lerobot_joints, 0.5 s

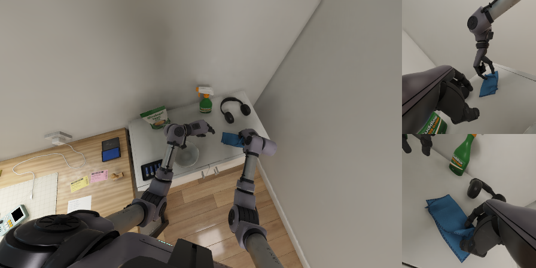R joints 13 -9 84 10 -66 -30, 542 -148 77, -2 3 -100, 88 48 0, 17, tips 15 24 124, 22 69 125, 5 44 74, -11 40 66, -27 37 59. L joints 4 -7 101 48 -69 -62, 499 59 143, 26 -39 -88, -48 74 -47, 25, tips 15 -19 125, 23 -74 126, 5 -44 74, -11 -40 66, -27 -37 60. Torso joints 523. Base. Camera 213 16 870, 35 11 -93, 29 -96 0
{"right_j1.pos": 13.4, "right_j2.pos": -9.2, "right_j3.pos": 84.1, "right_j4.pos": 10.4, "right_j5.pos": -66.1, "right_j6.pos": -30.2, "right_grip.pos": 18, "right_thumb_x.pos": 14.9, "right_thumb_y.pos": 23.9, "right_thumb_z.pos": 124.2, "right_index_x.pos": 22.4, "right_index_y.pos": 68.6, "right_index_z.pos": 125.3, "right_middle_x.pos": 5.0, "right_middle_y.pos": 43.5, "right_middle_z.pos": 74.3, "right_ring_x.pos": -11.3, "right_ring_y.pos": 40.4, "right_ring_z.pos": 65.8, "right_little_x.pos": -27.0, "right_little_y.pos": 37.2, "right_little_z.pos": 59.2, "left_j1.pos": 3.8, "left_j2.pos": -7.1, "left_j3.pos": 101.1, "left_j4.pos": 47.9, "left_j5.pos": -69.5, "left_j6.pos": -61.5, "left_grip.pos": 26, "left_thumb_x.pos": 15.0, "left_thumb_y.pos": -19.2, "left_thumb_z.pos": 124.7, "left_index_x.pos": 22.9, "left_index_y.pos": -73.7, "left_index_z.pos": 125.6, "left_middle_x.pos": 5.0, "left_middle_y.pos": -43.7, "left_middle_z.pos": 74.4, "left_ring_x.pos": -11.3, "left_ring_y.pos": -39.8, "left_ring_z.pos": 65.9, "left_little_x.pos": -27.0, "left_little_y.pos": -37.4, "left_little_z.pos": 59.5, "t1.pos": 522.6, "forward.pos": 0.0, "left.pos": 0.0, "turn_left.pos": 0.0}

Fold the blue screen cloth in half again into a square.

{"right_j1.pos": 14.0, "right_j2.pos": -9.2, "right_j3.pos": 85.6, "right_j4.pos": 10.7, "right_j5.pos": -68.7, "right_j6.pos": -30.3, "right_grip.pos": 11, "right_thumb_x.pos": 15.3, "right_thumb_y.pos": 27.7, "right_thumb_z.pos": 123.7, "right_index_x.pos": 22.5, "right_index_y.pos": 66.1, "right_index_z.pos": 124.8, "right_middle_x.pos": 5.0, "right_middle_y.pos": 43.5, "right_middle_z.pos": 73.4, "right_ring_x.pos": -11.5, "right_ring_y.pos": 40.0, "right_ring_z.pos": 65.6, "right_little_x.pos": -27.0, "right_little_y.pos": 38.2, "right_little_z.pos": 58.7, "left_j1.pos": 3.9, "left_j2.pos": -7.1, "left_j3.pos": 101.1, "left_j4.pos": 47.9, "left_j5.pos": -69.5, "left_j6.pos": -61.5, "left_grip.pos": 26, "left_thumb_x.pos": 15.1, "left_thumb_y.pos": -19.7, "left_thumb_z.pos": 124.6, "left_index_x.pos": 23.1, "left_index_y.pos": -73.9, "left_index_z.pos": 125.6, "left_middle_x.pos": 5.0, "left_middle_y.pos": -43.8, "left_middle_z.pos": 74.2, "left_ring_x.pos": -11.5, "left_ring_y.pos": -39.7, "left_ring_z.pos": 65.6, "left_little_x.pos": -27.3, "left_little_y.pos": -37.3, "left_little_z.pos": 59.6, "t1.pos": 522.6, "forward.pos": -0.1, "left.pos": -0.1, "turn_left.pos": 0.0}
